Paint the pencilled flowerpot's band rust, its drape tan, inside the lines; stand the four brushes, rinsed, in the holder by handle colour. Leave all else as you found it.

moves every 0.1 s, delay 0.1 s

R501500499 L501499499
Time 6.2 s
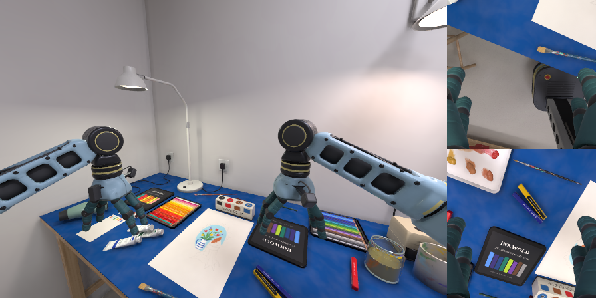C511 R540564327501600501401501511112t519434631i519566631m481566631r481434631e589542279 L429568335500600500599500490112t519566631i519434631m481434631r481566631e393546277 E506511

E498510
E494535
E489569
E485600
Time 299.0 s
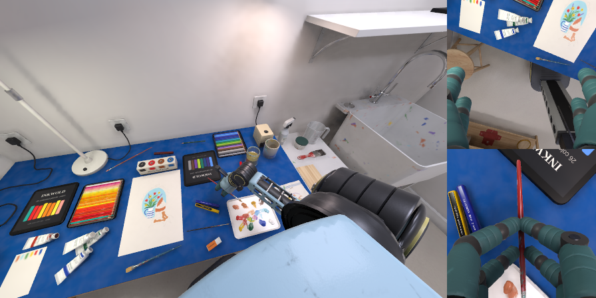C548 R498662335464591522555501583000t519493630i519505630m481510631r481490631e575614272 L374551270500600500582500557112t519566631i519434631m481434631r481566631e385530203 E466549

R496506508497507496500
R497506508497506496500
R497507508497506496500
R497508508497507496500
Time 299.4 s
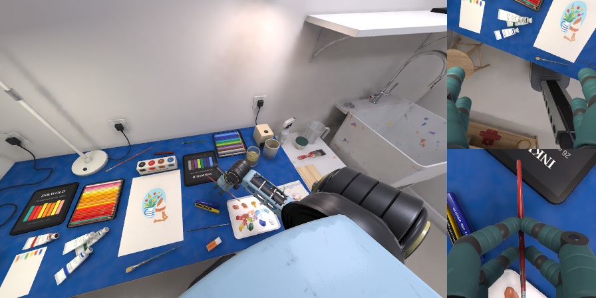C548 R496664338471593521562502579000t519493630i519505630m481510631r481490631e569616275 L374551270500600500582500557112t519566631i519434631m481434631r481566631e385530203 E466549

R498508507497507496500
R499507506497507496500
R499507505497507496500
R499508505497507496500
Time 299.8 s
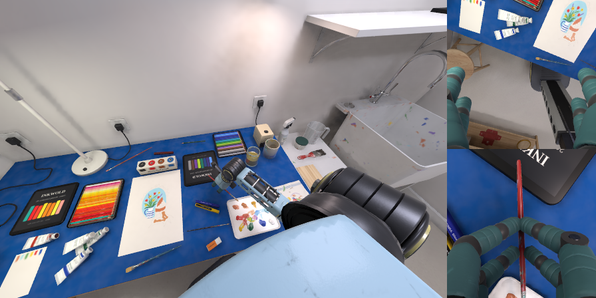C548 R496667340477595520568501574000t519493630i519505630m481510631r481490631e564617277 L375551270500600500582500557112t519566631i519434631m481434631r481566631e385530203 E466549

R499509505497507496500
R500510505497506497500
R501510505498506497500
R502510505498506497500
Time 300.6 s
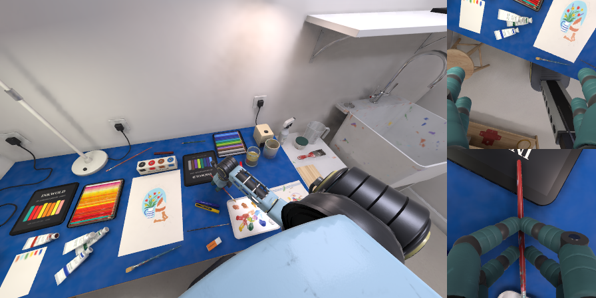C548 R496673344486598516577500563000t519493630i519505630m481510631r481490631e558618280 L375551270500600500582500557112t519566631i519434631m481434631r481566631e385530203 E466549

R501502501500501500500
hold
hold
hold
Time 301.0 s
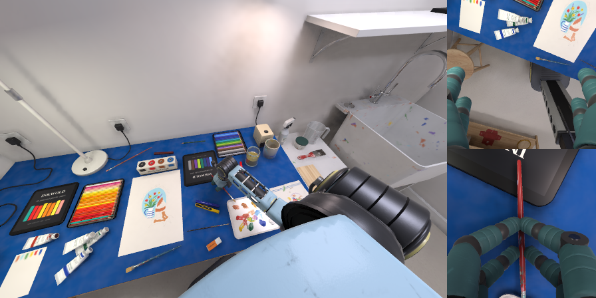C548 R496674344487598516578500562000t519493630i519505630m481510631r481490631e557618280 L375551270501600500582500557112t519566631i519434631m481434631r481566631e385530203 E466549

hold
hold
hold
hold
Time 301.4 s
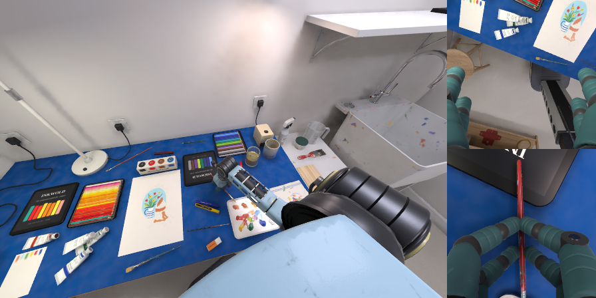C548 R496674344487598516578500562000t519493630i519505630m481510631r481490631e557618280 L375551270501600500582500557112t519566631i519434631m481434631r481566631e385530203 E466549

hold
R501501500
R501502500
R501503500
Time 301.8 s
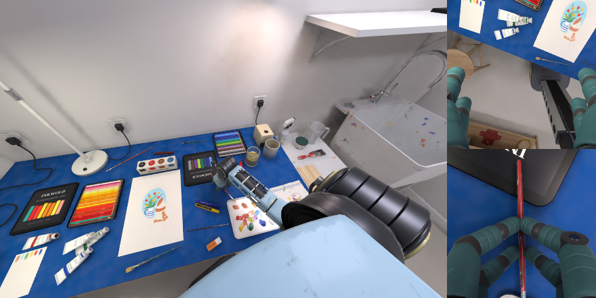C548 R496674344487598516578500562000t519493630i519505630m481510631r481490631e557618280 L375551270501600500582500557112t519566631i519434631m481434631r481566631e385530203 E466549

R501502499
R501502499
Rr500504498
R501501499t500499500i500502500m500498499r500502499
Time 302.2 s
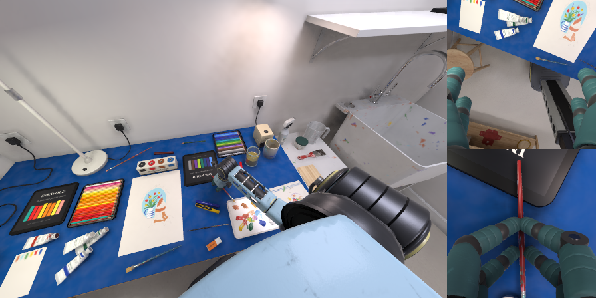C548 R496675344487598516578500562000t519493630i519505630m481510631r481490631e557618280 L375551270501600500582500557112t519566631i519434631m481434631r481566631e385530203 E466549

Rt500495501i500506501m500502500r500498500
Rt500493501i500509501m500504500r500495500
Ri500508501m500505500r500495500
hold
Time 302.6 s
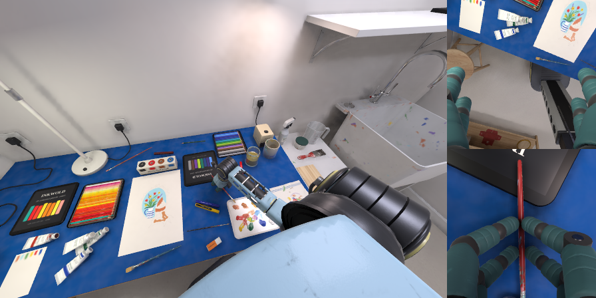C548 R496676344487598516578500562007t519487631i519511631m481512631r481488631e557618280 L375551270501600500582500557112t519566631i519434631m481434631r481566631e385530203 E466549

Rm500502500
hold
hold
R500500500498500499500
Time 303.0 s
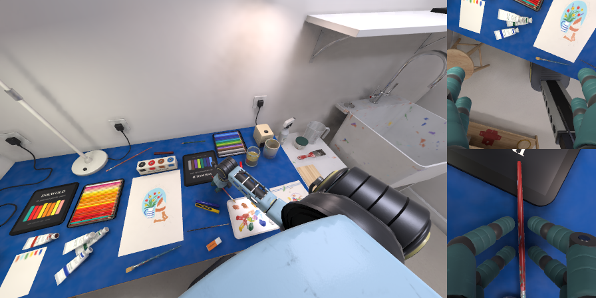C548 R496676344487598516578500562013t519486631i519514631m481515631r481485631e557618280 L375551270501600500582500557112t519566631i519434631m481434631r481566631e385530203 E466549

R500500500496500497500
R500501499494500495500
R501502499492500494500
R501503500491500493500
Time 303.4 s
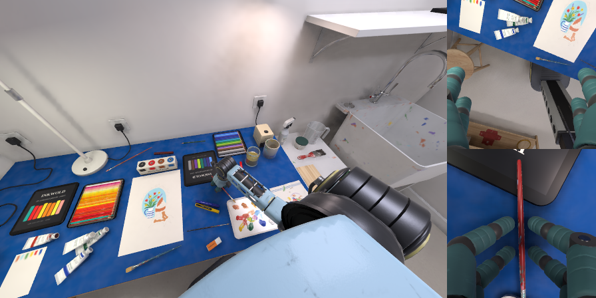C548 R496676344490599512578500562013t519486631i519514631m481515631r481485631e554618282 L375551270500600500582500557112t519566631i519434631m481434631r481566631e385530203 E466549

R501502500490500493500
R501502500491500493500
R501501500493500494500
R501500500495500496500
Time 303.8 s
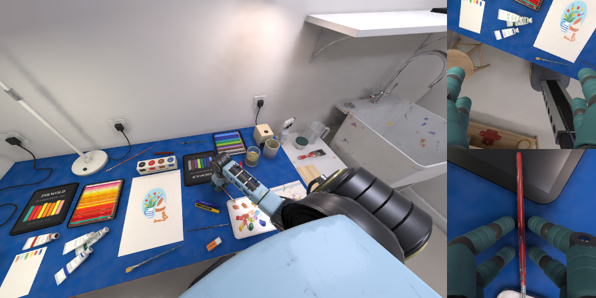C548 R496677344498600501578501562013t519486631i519514631m481515631r481485631e550618287 L375551270500600500582500557112t519566631i519434631m481434631r481566631e385530203 E466549

R501500500497500497500
hold
hold
hold
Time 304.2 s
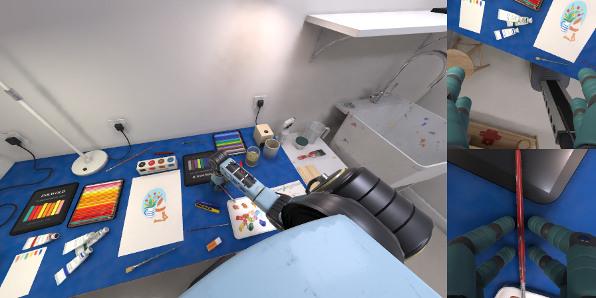C548 R496677344502600497578500562013t519486631i519514631m481515631r481485631e548617289 L375551270500600500582500557112t519566631i519434631m481434631r481566631e385530202 E466549

Rt500505500i500495500m500496500r500505500
hold
Rt500505500i500495500r500505500
Rt500506500i500495500m500496500r500505500
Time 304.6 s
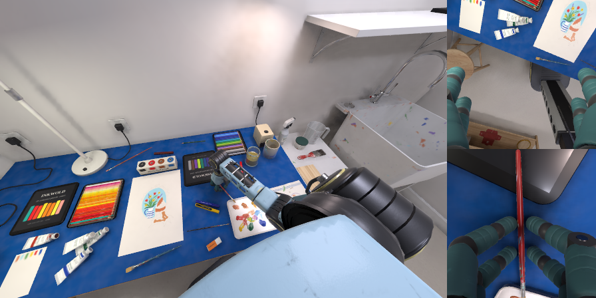C548 R496677344502600497578500562005t519489631i519511631m481512631r481489631e548617289 L375551270501600500582500557112t519566631i519434631m481434631r481566631e385530203 E466549

Rt500501500i500500499m500496501r500505500
Rt500502499i500498499m500499500r500501499
Rt500504498i500493497m500495498r500505498
hold
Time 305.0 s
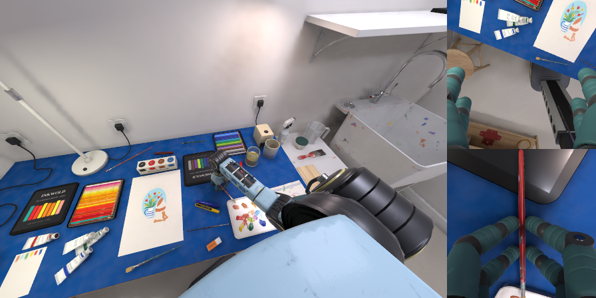C548 R496677344502600497578500562004t519491632i519511631m481511632r481490631e548617289 L375551270501600500582500557112t519566631i519434631m481434631r481566631e385530203 E466549

hold
Ri500494498m500496498
hold
hold
